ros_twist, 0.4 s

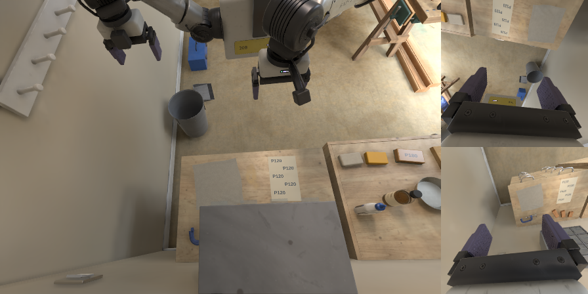R 400 -367 647, 0 0 -100, 0 100 0, 94. L 527 -12 609, 0 0 -100, 0 -100 0, 94. Base. Camera 852 -114 1019, -40 -9 -91, 2 99 -11

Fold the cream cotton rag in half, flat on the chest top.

right_twist: {linear: {x: 0.000, y: 0.000, z: -0.042}, angular: {x: 0.00, y: 0.00, z: 0.00}}
right_gripper: {position: 0.094}
left_twist: {linear: {x: 0.000, y: 0.000, z: -0.042}, angular: {x: 0.00, y: 0.00, z: 0.00}}
left_gripper: {position: 0.094}
cmd_vel: {linear: {x: 0.000, y: 0.000}, angular: {z: 0.000}}
